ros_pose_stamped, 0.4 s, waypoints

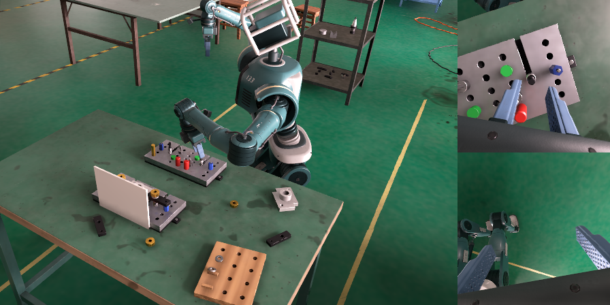R 269 -419 266, 0 0 -100, 0 -100 0, 110. L 325 232 100, -26 -12 -96, -40 92 0, 34. Base. Camera 375 1558 1003, -10 -82 -56, -99 9 5
right_pose: {position: {x: 0.2690, y: -0.4192, z: 0.2664}, orientation: {x: 1.000, y: 0.000, z: 0.000, w: 0.000}}
right_gripper: {position: 0.1100}
left_pose: {position: {x: 0.3248, y: 0.2323, z: 0.1003}, orientation: {x: 0.203, y: -0.969, z: 0.031, w: 0.138}}
left_gripper: {position: 0.0344}
base: {forward: 0.0000, left: 0.0000, turn_left: 0.000}

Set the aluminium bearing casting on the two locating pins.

right_pose: {position: {x: 0.2691, y: -0.4192, z: 0.2662}, orientation: {x: 1.000, y: 0.000, z: 0.000, w: 0.000}}
left_pose: {position: {x: 0.3312, y: 0.2404, z: 0.1147}, orientation: {x: 0.200, y: -0.972, z: 0.023, w: 0.121}}
left_gripper: {position: 0.0578}
base: {forward: -0.0002, left: 0.0001, turn_left: 0.000}
